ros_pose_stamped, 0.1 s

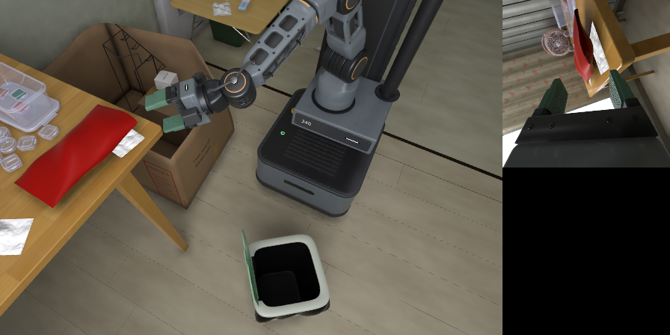R 611 -284 813, 58 -77 -28, -17 22 -96, 70. Camera 966 129 1355, -50 -25 -83, -47 88 2
pose: {position: {x: 0.6105, y: -0.2843, z: 0.8130}, orientation: {x: -0.254, y: 0.757, z: -0.571, w: 0.189}}
gripper: {position: 0.0700}

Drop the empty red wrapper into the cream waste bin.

pose: {position: {x: 0.6117, y: -0.2862, z: 0.8129}, orientation: {x: -0.254, y: 0.758, z: -0.571, w: 0.189}}
